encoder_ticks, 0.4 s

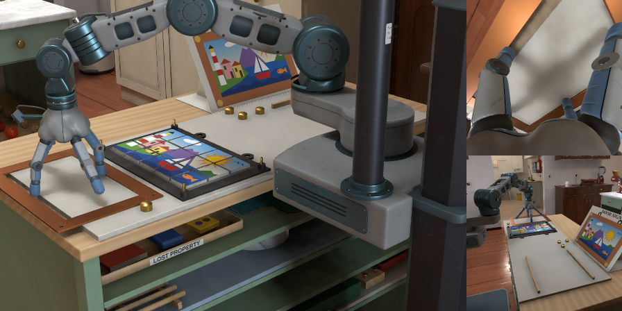R joints 1 -54 63 52 1 65 142, 540 414 832, 1 -1 -100, 0 -100 1, 136, tips 0 -82 162, 124 0 138, 0 73 163, -124 0 138. Torso joints 589. Base. Camera -838 1086 1493, 72 -58 -38, -64 -77 -2
2059,1428,2770,2645,2065,2782,3666,136,0,-82,162,124,0,138,0,73,163,-124,0,138,589,0,0,2048

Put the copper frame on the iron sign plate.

2062,1426,2764,2647,2057,2780,3671,160,0,-124,138,124,0,138,0,133,128,-124,0,139,589,0,0,2048
